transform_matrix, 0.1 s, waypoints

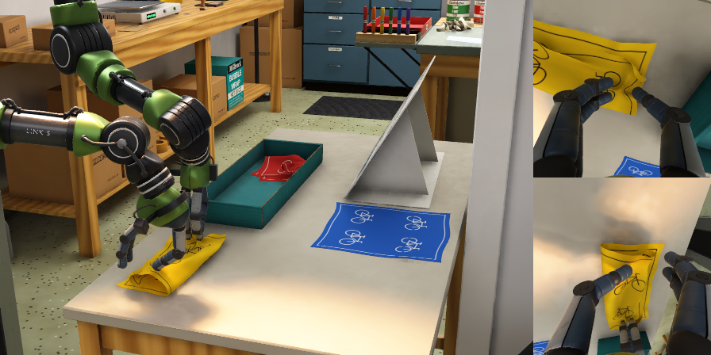R 435 -88 44, -14 5 -99, -99 -7 14, 43, tips 0 5 140, 12 65 147, -12 65 147. L 420 99 34, 2 -12 -99, -15 98 -12, 26, tips 0 22 145, 12 -21 147, -12 -21 146. Base. Camera 1006 -1127 621, -32 89 -34, 94 33 -1
right matrix: 0.060 -0.988 -0.141 0.435 -0.997 -0.067 0.045 -0.088 -0.054 0.138 -0.989 0.044; gripper: 0.043; thumb: 0.000 0.005 0.140; index: 0.012 0.065 0.147; middle: -0.012 0.065 0.147
left matrix: -0.989 -0.149 0.017 0.420 -0.150 0.981 -0.122 0.099 0.001 -0.123 -0.992 0.034; gripper: 0.026; thumb: 0.000 0.022 0.145; index: 0.012 -0.021 0.147; middle: -0.012 -0.021 0.146
base: 0.000 0.000 0.000

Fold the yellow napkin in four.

right matrix: 0.060 -0.989 -0.137 0.435 -0.997 -0.066 0.042 -0.088 -0.051 0.134 -0.990 0.045; gripper: 0.047; thumb: 0.000 -0.008 0.143; index: 0.012 0.062 0.147; middle: -0.012 0.062 0.147
left matrix: -0.989 -0.149 0.018 0.420 -0.150 0.980 -0.133 0.099 0.002 -0.134 -0.991 0.036; thumb: 0.000 0.023 0.145; index: 0.012 -0.022 0.147; middle: -0.012 -0.023 0.146
